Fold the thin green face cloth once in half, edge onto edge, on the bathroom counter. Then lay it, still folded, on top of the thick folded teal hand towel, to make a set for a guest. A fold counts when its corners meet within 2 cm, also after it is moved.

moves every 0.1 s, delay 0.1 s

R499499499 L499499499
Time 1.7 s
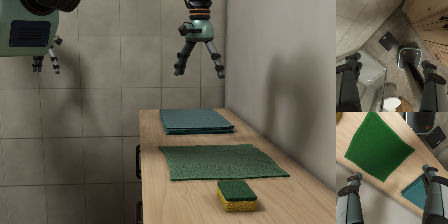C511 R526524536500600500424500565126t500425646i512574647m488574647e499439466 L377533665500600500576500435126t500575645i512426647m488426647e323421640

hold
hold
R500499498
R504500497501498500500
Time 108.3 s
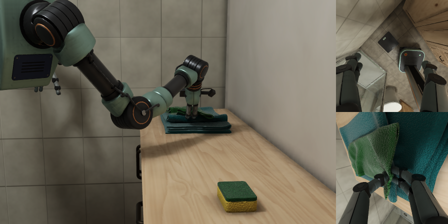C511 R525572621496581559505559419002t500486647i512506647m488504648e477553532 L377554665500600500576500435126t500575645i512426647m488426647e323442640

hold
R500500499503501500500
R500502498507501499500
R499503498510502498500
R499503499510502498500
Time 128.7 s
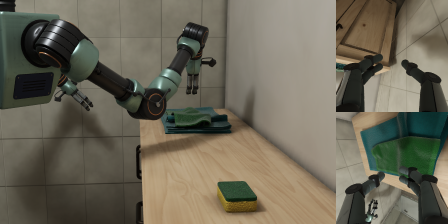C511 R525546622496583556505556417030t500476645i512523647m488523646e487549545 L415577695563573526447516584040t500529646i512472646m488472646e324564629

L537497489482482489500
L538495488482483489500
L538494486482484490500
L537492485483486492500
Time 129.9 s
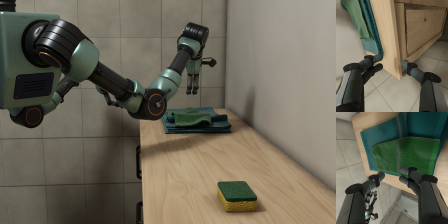C511 R525546622496583556505556417030t500476645i512523647m488523646e487549545 L459567677574566516432573512040t500529646i512472646m488472646e372570616

L519488486490494497500
L516490487491495497500
L514490489493496498500
L511492490495497498500
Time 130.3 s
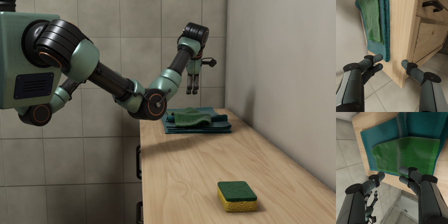C511 R525546622496583556505556417030t500476645i512523647m488523646e487549544 L467562671575565513435576496040t500529646i512472646m488472646e380568613

L509494492496498498500
L506495494496498499500
L503496496
L501497498
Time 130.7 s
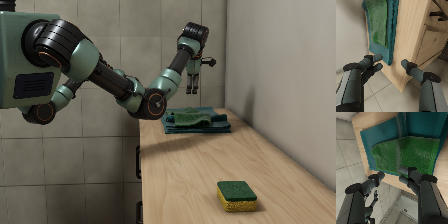C511 R525546622496583556505556417030t500476645i512523647m488523646e487549544 L470561669575565512436576490040t500529646i512472646m488472646e383567611

L499498499
hold
hold
hold
L506504504500499499500t500495500i500504500m500504500
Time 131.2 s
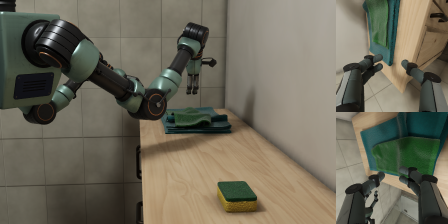C511 R525546622496583556505556417030t500476645i512523647m488523646e487549544 L470560669576564512436576490040t500529646i512472646m488472646e383567611

L513509510500498498500
L516511512500498497500t500499500i500501500m500501500
L517512512501498496500t500493498i500505499m500505499
L517512512501498496500t500499500i500502500m500502500
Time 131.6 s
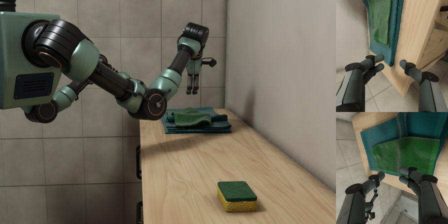C511 R525546622496583556505556417030t500476645i512523647m488523646e487549544 L477565673578562514439579489032t500525645i512476646m488476646e385566612

L518513512501498497500t500494499i500503500m500503500
L517513511501497497500t500501501i500499501m500499501
L516513510501497497500t500502501i500499501m500499501
L515511509
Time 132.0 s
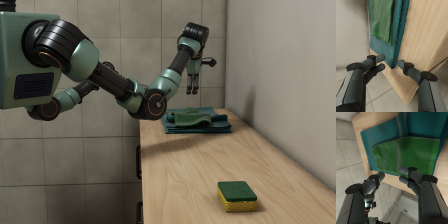C511 R525546622496583556505556417030t500476645i512523647m488523646e487549544 L485571679580558517443581488029t500522645i512477647m488477647e387564613

L513510507500498498500
L511509506500498498500
L508507505501498498500
L504504503
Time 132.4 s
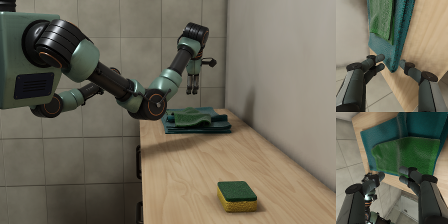C511 R525546622496583556505556417030t500476645i512523647m488523646e487549544 L491576682581556519446583486031t500524646i512476647m488476647e389561615

L500501500
hold
hold
L501500499500501501500
L504502499499502502500
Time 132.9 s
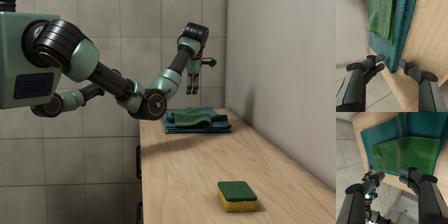C511 R525546622496583556505556417030t500476645i512523647m488523646e487549544 L491576682580556520446583487031t500524646i512476647m488476647e390561615

L506502499499502503500
L506501500
L505500499500501502500
L505499499499502502500
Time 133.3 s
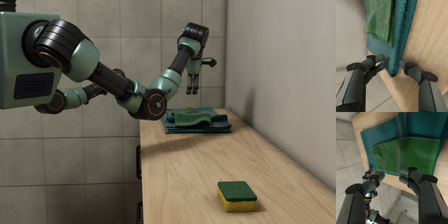C511 R525546622496583556505556417030t500476645i512523647m488523646e487549544 L494578682579559517442581487031t500524646i512476647m488476647e392558617

L505498499
L505498500500500501500
L505499500
L504498500
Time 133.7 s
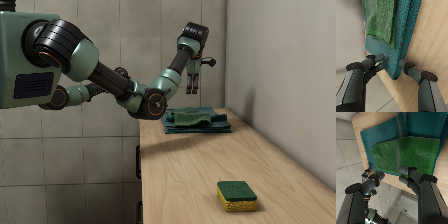C511 R525546622496583556505556417030t500476645i512523647m488523646e487549544 L497578682578561516441580487031t500524646i512476647m488476647e394555618

L503497500
L502496500
L502495500
L502494500
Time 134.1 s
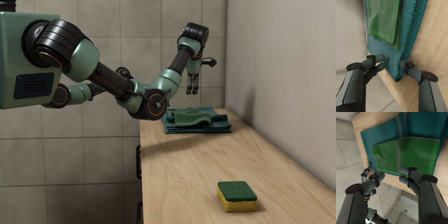C511 R525546622496583556505556417030t500476645i512523647m488523646e487549544 L499577682578561516441580487031t500524646i512476647m488476647e395553619

L503494500
L503495500
L503495500
L503495500
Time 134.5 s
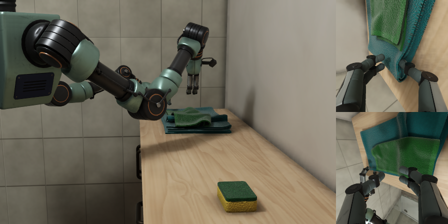C511 R525546622496583556505556417030t500476645i512523647m488523646e487549544 L500575683578561516441580487031t500524646i512476647m488476647e397551619

L503495500
L502496500
L501497500
hold
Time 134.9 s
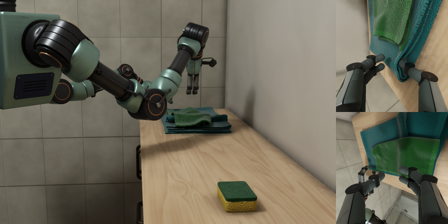C511 R525546622496583556505556417030t500476645i512523647m488523646e487549544 L502573683578561516441580487031t500524646i512476647m488476647e398549620

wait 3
L497498501
L496498503500500499500
L495497505
L495497505
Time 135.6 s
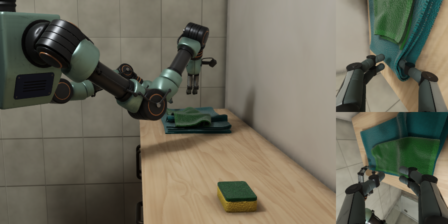C511 R525546622496583556505556417030t500476645i512523647m488523646e487549544 L501573684578560516441580487031t500524646i512476647m488476647e397549621

L496497505
L497497504
L498497503
hold
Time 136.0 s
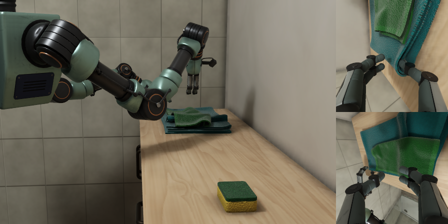C511 R525546622496583556505556417030t500476645i512523647m488523646e487549544 L500572686578560516441580487031t500524646i512476647m488476647e397548623

hold
hold
L498498496
L498498493501500500500
L499498492
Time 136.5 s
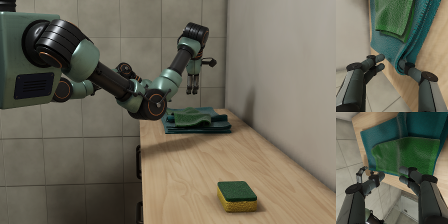C511 R525546622496583556505556417030t500476645i512523647m488523646e487549544 L500572686578560516441580487031t500524646i512476647m488476647e397549621

L500497493
L500497493
L500498494
L500498496
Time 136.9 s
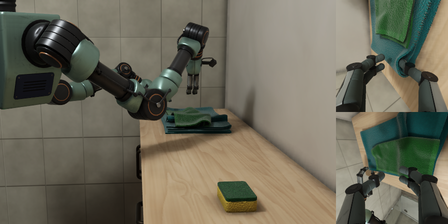C511 R525546622496583556505556417030t500476645i512523647m488523646e487549544 L500571683578560517441580488031t500524646i512476647m488476647e397551619

hold
hold
hold
hold
L501500500
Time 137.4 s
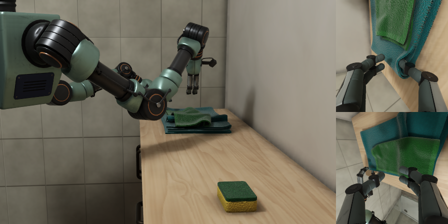C511 R525546622496583556505556417030t500476645i512523647m488523646e487549544 L501571683578560517441580488031t500524646i512476647m488476647e397551619

L503502500
L504502500
L504502501
L504502501
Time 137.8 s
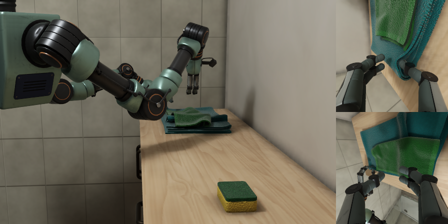C511 R525546622496583556505556417030t500476645i512523647m488523646e487549544 L503573683578560517441580488031t500524646i512476647m488476647e398549620

L505501501
L505500500
L504500500
L502500500
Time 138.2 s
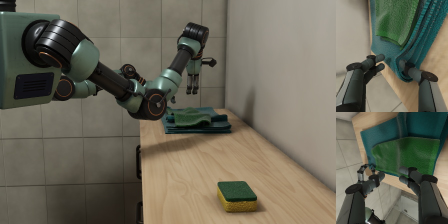C511 R525546622496583556505556417030t500476645i512523647m488523646e487549544 L505573684578560517441580488031t500524646i512476647m488476647e400546621

hold
hold
hold
L498502499t500494500i500506500m500506500
L498505499
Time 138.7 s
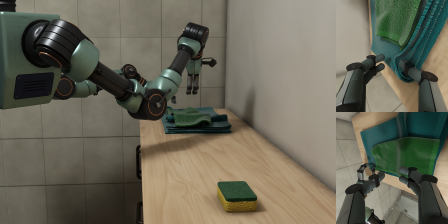C511 R525546622496583556505556417030t500476645i512523647m488523646e487549544 L505574684578560517441580488028t500523646i512477647m488477647e400546621

L497506499t500495500i500506500m500506500
L496504499t500495500i500506500m500506500
L495502499500500500500t500495500i500506500m500506500
L495500499t500496500i500506499m500506499
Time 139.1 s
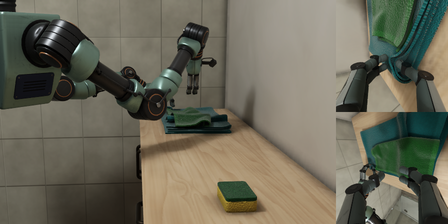C511 R525546622496583556505556417030t500476645i512523647m488523646e487549544 L504576683578560517441580488012t500514645i512485647m488485647e399547621

L494499499t500496500i500506499m500506499
L494499499t500496501i500506500m500506500
L494499499t500496500i500505500
L495497499t500495500i500505500m500505500
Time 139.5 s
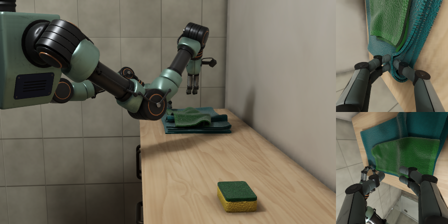C511 R525546622496583556505556417030t500476645i512523647m488523646e487549544 L502576683578560516441580488002t500510646i512491647m488491647e398549620

Lt500494500i500506500m500506500
L498497499m500506500
L498498499t500493499i500507499m500507499
Lt500493497i500505498m500506497
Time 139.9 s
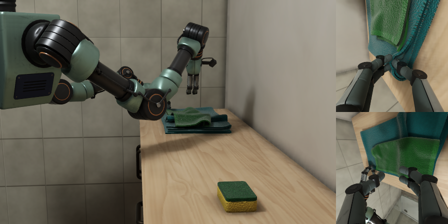C511 R525546622496583556505556417030t500476645i512523647m488523646e487549544 L502576683578560517441580488000t500508647i512494648m488493649e397550620

Lt500487494i500511496m500512495
Lt500481490i500515493m500516492
Lt500480489i500516492m500517492
hold
Lt500481490
L496498500
L494499501
L492500503
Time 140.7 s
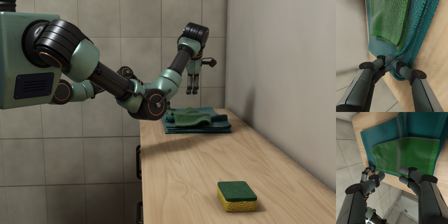C511 R525546622496583556505556417030t500476645i512523647m488523646e487549544 L501576683578560517441580488000t500506646i512495647m488495648e397551620

L492500504
L493500505
L494501506
L495500506
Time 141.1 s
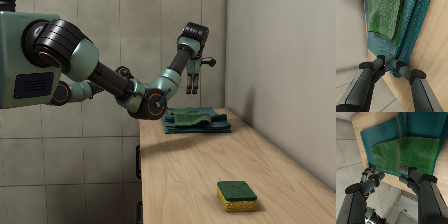C511 R525546622496583556505556417030t500476645i512523647m488523646e487549544 L498577686578560516441580488000t500506646i512495647m488495648e395551621

L496499506
L497498506
L498498506
L498499504
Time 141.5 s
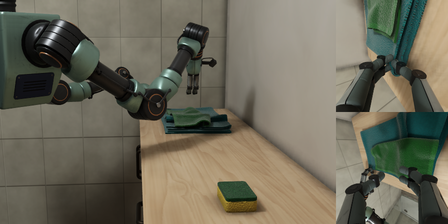C511 R525546622496583556505556417030t500476645i512523647m488523646e487549544 L497577688578560516441580488000t500506646i512495647m488495648e395550623

hold
hold
hold
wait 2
L499499495
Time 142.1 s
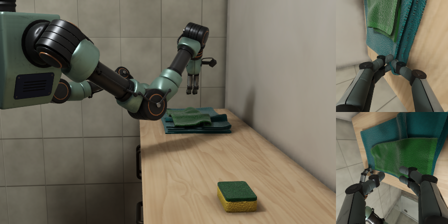C511 R525546622496583556505556417030t500476645i512523647m488523646e487549544 L497577689578560516441580488000t500506646i512495647m488495648e395549624

L498499492
L497500490
L497500489
L497501489
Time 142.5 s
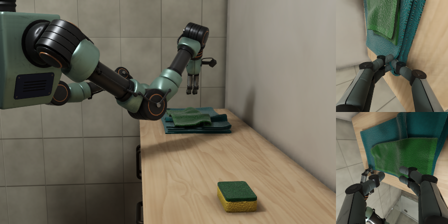C511 R525546622496583556505556417030t500476645i512523647m488523646e487549544 L497577686578560517441580488000t500506646i512495647m488495648e394553621

L496502490i500514493
L497501493t500491494i500506496m500506495
L498499497t500509499i500489499m500490499
Lt500522499i500480499m500480499
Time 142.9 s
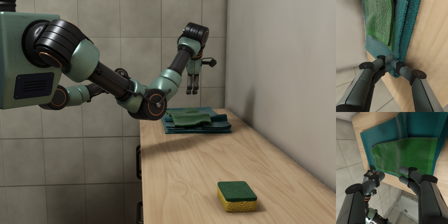C511 R525546622496583556505556417030t500476645i512523647m488523646e487549544 L496578683578560517441580488000t500506646i512495647m488494647e394555618

Lt500524500i500476500m500477500
L498498500t500517500m500483500
L496498500t500507500i500492500m500492500
L494499499m500498500
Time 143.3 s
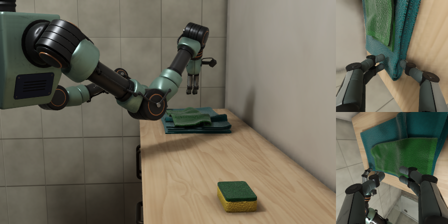C511 R525546622496583556505556417030t500476645i512523647m488523646e487549544 L496578683578560517441580488038t500527645i512473646m488473647e393555618

L492499499t500503501
L490497499t500501500
L488497499t500499500
L487495499t500499500
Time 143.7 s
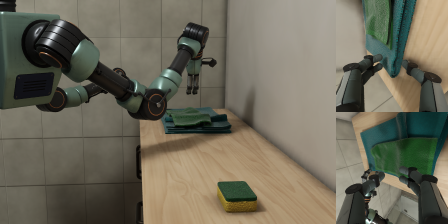C511 R525546622496583556505556417030t500476645i512523647m488523646e487549544 L493577683578560517441580488041t500530645i512472646m488472647e391558618

L486494498
L488493498
L491493499
hold
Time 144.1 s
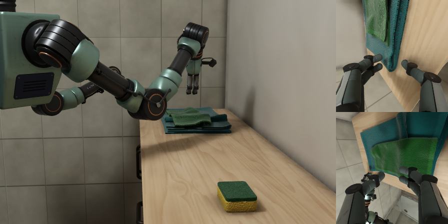C511 R525546622496583556505556417030t500476645i512523647m488523646e487549544 L488575683578560517441580488040t500529645i512472646m488472647e388560617

L498498499
hold
hold
R507500497499500500500t500504500i500495500m500496500 L495495496500503500500t500502500i500498500m500498500
R516503495m500495500 L491492492500507499500
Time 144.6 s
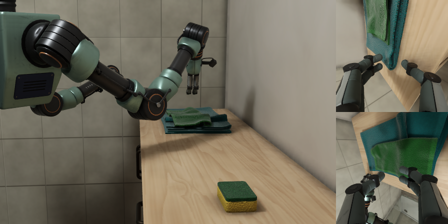C511 R526546622496583556505556417030t500476645i512523647m488523646e487548544 L487574682578560516441580488040t500529645i512472646m488472647e388561617

R524507493498500500500t500504500i500494500 L488489487500510498500t500502500
R530511491497500499500t500504500i500494500m500495500 L485487482500513498500
R532515491497500499500t500504500m500495500 L482486479500516498500
R531519492497500500500t500504500 L481488479500517498500
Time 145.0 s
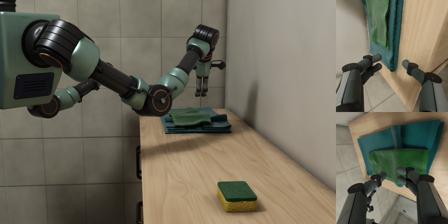C511 R537550619496585553506553415019t500481645i512516647m488517647e493544541 L481570676581558503442581498044t500531645i512470646m488470647e383563619

R528523493497500500500t500502499i500497499 L482491479500517498500
R523525494497500499500t500502500i500499500 L483495479499517498500
R517525495497500499500t500502499i500497499m500498499 L484498479498517497500
R512523496498500499500t500505499i500496499m500496499 L485499480498517497500
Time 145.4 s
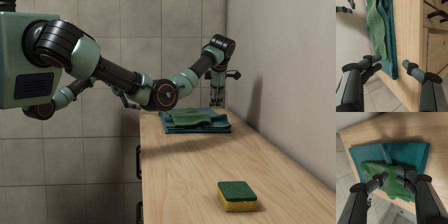C511 R549561616496587549506549413013t500484645i512514647m488514646e496541540 L474567666581556482446583512044t500531645i512470646m488470647e378565621

R507519497t500500501i500499500m500499500 L487500481499517497500
R504515498499501499500t500502499i500498499m500498499 L488500479499518497500
R501507499t500498501i500503501m500502501 L489501478498517497500
R499502500 L490502478498517497500
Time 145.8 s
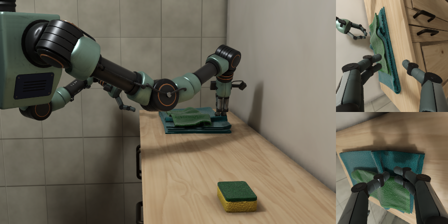C511 R552569615497588547506547412008t500487644i512511646m488512646e495542540 L469567657576552461454586523044t500531645i512470646m488470647e376564623

L491503480498515497500
L493502484499513498500
L495502488499509499500
R499499499 L497501491499506499500
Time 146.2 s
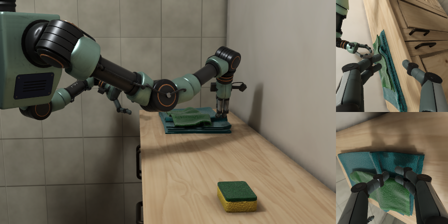C511 R552569615497588547506547412011t500485645i512514647m488514647e495542540 L465568649568548445463588530044t500531645i512470646m488470647e377564623

L498501495500503499500
hold
hold
hold
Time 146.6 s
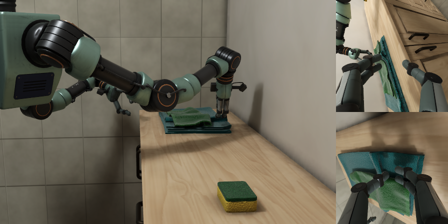C511 R552569615497588547506547412011t500485645i512514647m488514647e495542540 L465569648566547442465588531044t500531645i512470646m488470647e377564623

hold
hold
R498498499
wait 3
R499506501 L499499504500497501500t500495500i500505500m500505500
R499514503 L501500510500494501500
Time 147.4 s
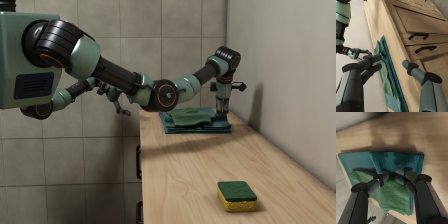C511 R552569615497588547506547412011t500485645i512514647m488514647e495542540 L465569648567547442465588531044t500531645i512470646m488470647e377564623

R498518502499499500500 L503500516501490501500t500495500m500505500
R499516501 L505500521501487502500i500501500m500502500
R499513500 L506501523501485502500t500493498i500505499m500505499
R499510499 L508502524501483502500t500498500i500502500m500502500
